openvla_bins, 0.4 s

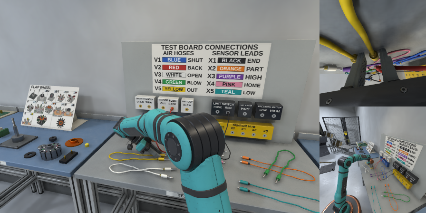R -5 244 973, 77 62 13, 10 -32 94, 24. Base. Camera 563, -1 -95 -33

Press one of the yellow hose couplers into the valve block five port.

132 128 127 128 128 128 56 128 128 128
